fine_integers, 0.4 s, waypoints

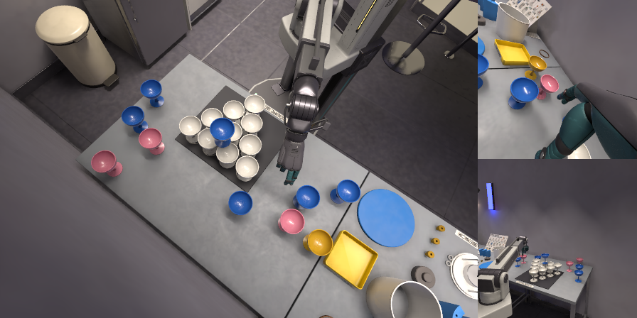R 535 508 185, -2 0 -100, 63 77 -1, 93, tips 15 -10 122, 24 104 119, 6 105 123, -9 31 78, -18 32 70. Base. Camera 859 621 981, -22 -27 -94, -85 52 5
53494,50775,18454,-10501,-29431,36,9310,1505,-993,12193,2426,10357,11910,647,10521,12298,-861,3131,7821,-1842,3227,7008,0,0,0

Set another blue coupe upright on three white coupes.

50940,62595,12517,-8901,-30113,5,9310,1513,-976,12196,2421,10379,11938,643,10560,12293,-879,3080,7743,-1756,3220,6976,2,1,0
